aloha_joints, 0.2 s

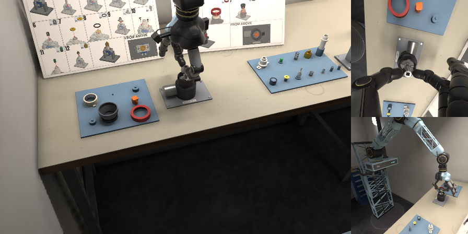R joints -12 53 -1 88 1 37 3, 802 148 102, 4 0 -100, 99 14 4, 21, tips 0 -27 159, 30 101 174, 0 18 161, -30 95 176. Torso joints 655. Base. Camera 87 403 693, 66 -21 -73, -30 -95 0
[-0.211, 0.924, -0.019, 1.540, 0.019, 0.641, 0.044, 0.14, 0.000, -0.027, 0.159, 0.030, 0.101, 0.174, 0.000, 0.018, 0.161, -0.030, 0.095, 0.176, 0.655, 0.000, 0.000, 0.000]

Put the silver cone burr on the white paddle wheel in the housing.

[-0.207, 0.928, -0.011, 1.543, 0.010, 0.635, 0.021, 0.04, 0.000, -0.021, 0.156, 0.030, 0.096, 0.175, 0.000, 0.007, 0.156, -0.030, 0.095, 0.176, 0.655, 0.000, 0.000, 0.000]
